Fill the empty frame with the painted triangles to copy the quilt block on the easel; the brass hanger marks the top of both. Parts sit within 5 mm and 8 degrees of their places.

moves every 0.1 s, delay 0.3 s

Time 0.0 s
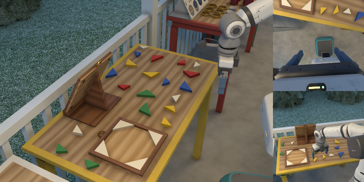C537 R579669486501600502522498598110e663571495

hold
B503500499
B510500496
B520500491
B529499484
B537499479
B542499475
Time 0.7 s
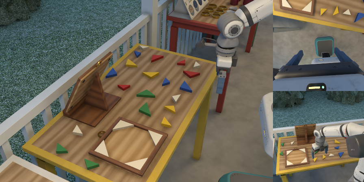C537 R575669487501600502522498597110e659571497

B546499472
R500500501 B548499471
B547498471
B543498471
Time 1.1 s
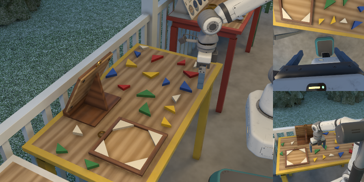C537 R557669497501600502527498596110e642571502

B538497475
B530497480
B521497487
R502499498 B511496496
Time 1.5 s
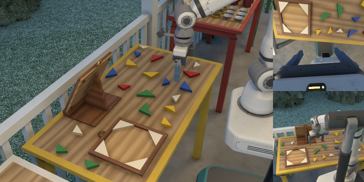C537 R539669509501600502533498594110e624571508

hold
hold
R500500500
hold
